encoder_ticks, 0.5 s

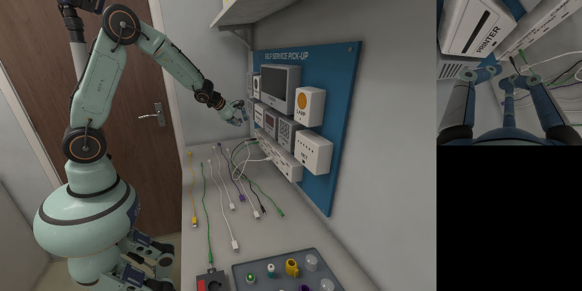R joints -21 17 113 49 -5 128, 563 211 228, 67 22 -71, -66 -27 -70, 22, tips 0 -23 146, -10 -5 127, -19 11 147. Torso joints 255. Base. Camera 319 -678 539, 12 90 -42, 98 -17 -9
1809,2244,3335,2607,1986,3503,22,0,-23,146,-10,-5,127,-19,11,147,255,0,0,2048

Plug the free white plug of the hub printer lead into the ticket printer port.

1824,2235,3338,2646,2076,3303,22,0,-23,147,-10,-5,126,-20,11,147,255,0,0,2048
